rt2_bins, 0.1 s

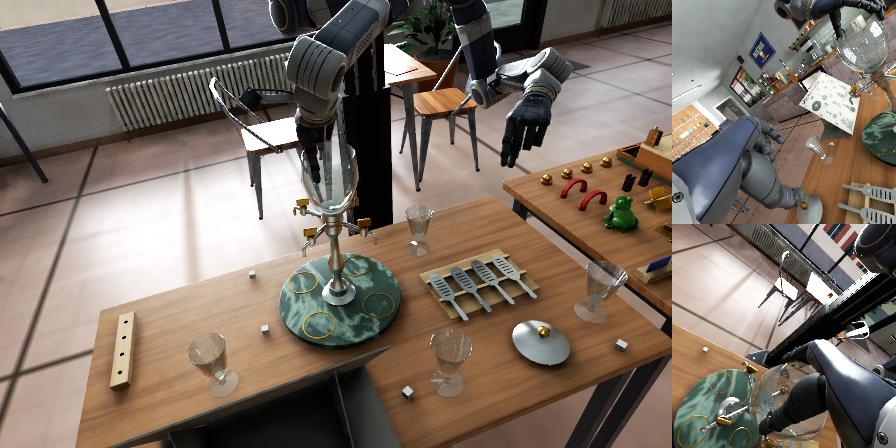R 425 -293 391, -1 -1 -100, -99 11 1, 89, tips 16 -5 125, 22 97 127, 5 101 126, -9 104 121, -28 106 101. L 501 95 331, 32 -38 -87, -56 66 -50, 48, tips 15 -4 124, 15 -89 125, 6 -43 74, -10 -40 66, -21 -39 59. Base. Camera 1110 -419 765, -78 18 -61, 30 95 -10

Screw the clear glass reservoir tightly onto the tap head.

0 128 128 128 127 129 112 64 128 128 128 128 128 128 128 129 128 128 128 128 128 128 128 128 128 128 128 128 128 129 128 128 128 128 128 128 128 128 128 128 128 128 128 128 128 128 128 128
